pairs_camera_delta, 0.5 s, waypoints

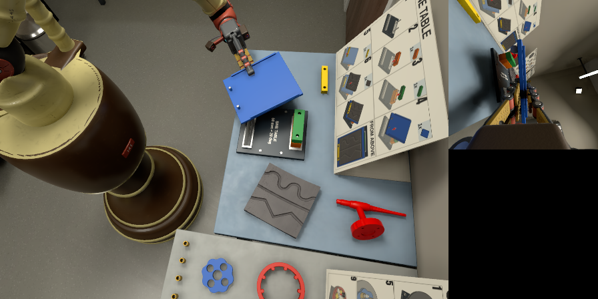R 77 -231 865, 32 84 -43, -32 -33 -89, 11. Camera 793, -13 -40 -91

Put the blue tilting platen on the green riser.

position x=+35 y=+55 z=-39 rotation rx=+5.2 ry=+13.6 rz=+14.3 grip=-11
